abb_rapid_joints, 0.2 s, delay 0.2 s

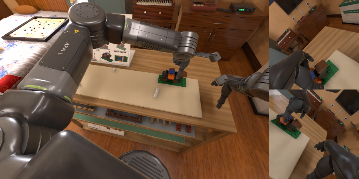R joints 99 47 -100 115 -123 63 -116, 501 -140 111, 0 0 -100, 97 24 0, 96, tips 15 -12 123, 21 106 124, 4 106 125, -13 107 122, -28 104 102. L joints 104 21 -106 92 61 -68 82, 573 38 116, 0 0 -100, -100 -1 0, 53, tips 15 0 125, 15 -94 125, 6 -43 74, -10 -40 66, -21 -39 59. Torso joints 253. Base. Head 28 50. Camera 98 34 533, 51 30 -81, 47 -88 -4
T_ROB_R: MoveAbsJ [99.1,46.8,-100.3,115.1,-123.4,62.8,-115.6], vmax, fine, tool0;
T_ROB_R: g_MoveTo 96.0;
T_ROB_R: Set_thumb [15.0,-12.0,123.1];
T_ROB_R: Set_index [21.1,105.7,124.2];
T_ROB_R: Set_middle [4.0,106.2,125.3];
T_ROB_R: Set_ring [-12.5,106.7,121.6];
T_ROB_R: Set_little [-28.1,104.4,102.2];
T_ROB_L: MoveAbsJ [103.7,20.8,-106.0,92.0,60.8,-67.7,81.5], vmax, fine, tool0;
T_ROB_L: g_MoveTo 53.2;
T_ROB_L: Set_thumb [15.1,-0.4,124.7];
T_ROB_L: Set_index [14.9,-93.8,125.5];
T_ROB_L: Set_middle [6.0,-43.5,74.3];
T_ROB_L: Set_ring [-10.3,-40.3,65.8];
T_ROB_L: Set_little [-21.1,-38.5,59.1];
Set_torso [253.1];
Set_base [0.0,0.0,0.0];
Set_head [27.9,49.9];

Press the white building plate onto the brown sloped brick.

T_ROB_R: MoveAbsJ [98.5,46.7,-100.6,114.7,-123.9,62.4,-115.5], vmax, fine, tool0;
T_ROB_R: Set_thumb [14.9,-11.9,123.1];
T_ROB_L: MoveAbsJ [102.7,34.9,-108.7,101.8,67.5,-46.0,46.3], vmax, fine, tool0;
T_ROB_L: g_MoveTo 28.5;
T_ROB_L: Set_thumb [16.1,-17.1,106.4];
T_ROB_L: Set_index [16.1,-74.7,107.7];
T_ROB_L: Set_middle [6.0,-43.5,74.2];
T_ROB_L: Set_ring [-10.4,-40.4,65.9];
T_ROB_L: Set_little [-21.1,-39.0,58.8];
Set_torso [256.8];
Set_base [0.1,0.1,0.0];
